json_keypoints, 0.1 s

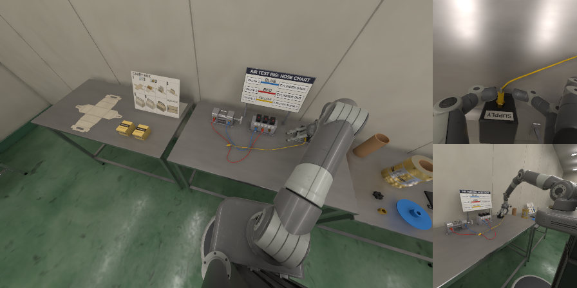R 686 -325 75, -1 0 -100, 6 100 0, 27, tips 0 -26 158, 30 123 159, 0 24 160, -30 125 157. Base. Camera 10 170 889, 55 11 -83, 19 -98 0
{"arm": {"points": [686.5, -324.8, 195.1, 684.5, -348.3, 75.1, 687.2, -301.6, 75.1], "thumb": [0.0, -26.1, 158.0], "index": [30.3, 122.9, 158.7], "middle": [0.0, 24.0, 159.5], "ring": [-30.3, 125.0, 156.5]}, "base": [0.0, 0.0, 0.000]}

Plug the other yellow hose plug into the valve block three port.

{"arm": {"points": [670.3, -278.1, 202.9, 671.5, -301.4, 83.0, 667.8, -255.1, 82.9], "thumb": [0.0, -25.6, 157.3], "index": [30.3, 125.2, 156.5], "middle": [0.0, 24.5, 159.9], "ring": [-30.3, 125.0, 156.6]}, "base": [0.2, 0.0, 0.000]}
